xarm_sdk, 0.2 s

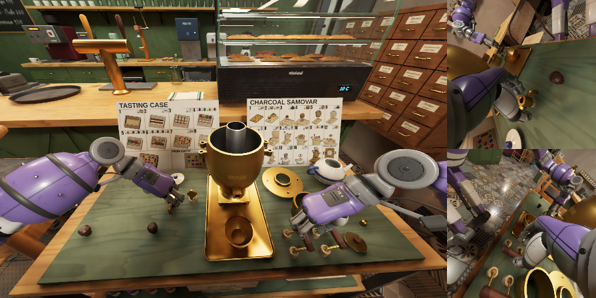R 337 -252 93, 0 0 -100, 9 100 0, 35, tips 15 22 124, 24 72 125, 6 72 125, -10 40 66. L 509 123 57, 25 -14 -96, 49 87 0, 50, tips 15 -15 125, 23 -80 125, 6 -79 125, -10 -40 66. Base. Head -8 37. Camera 196 -12 478, 79 -11 -60, -14 -99 0
right.set_servo_cartesian([337.1, -251.7, 92.8, 179.9, 0.2, 175.1])
right.set_gripper_position(312)
right.move_thumb(14.9, 21.9, 124.4)
right.move_index(24.0, 72.0, 125.1)
right.move_middle(6.2, 72.2, 124.9)
right.move_ring(-10.0, 40.2, 66.0)
left.set_servo_cartesian([509.3, 123.2, 57.2, -179.9, 16.7, 150.5])
left.set_gripper_position(442)
left.move_thumb(15.1, -14.6, 124.6)
left.move_index(23.3, -79.7, 125.5)
left.move_middle(6.3, -79.4, 125.4)
left.move_ring(-9.9, -39.8, 65.6)
base.move(0.0, 0.0, 0.0)
head.move(-8.0, 37.1)

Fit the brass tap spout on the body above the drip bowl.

right.set_servo_cartesian([337.2, -251.6, 93.1, 179.9, 0.2, 175.1])
right.set_gripper_position(314)
right.move_thumb(15.0, 21.4, 124.4)
right.move_index(23.2, 71.5, 125.1)
right.move_middle(6.1, 72.3, 124.9)
right.move_ring(-10.0, 40.2, 66.1)
left.set_servo_cartesian([509.7, 122.9, 57.0, -180.0, 16.8, 150.5])
left.set_gripper_position(385)
left.move_thumb(15.1, -17.7, 124.5)
left.move_index(23.3, -74.5, 125.5)
left.move_middle(6.3, -75.2, 125.4)
left.move_ring(-9.9, -39.9, 65.1)
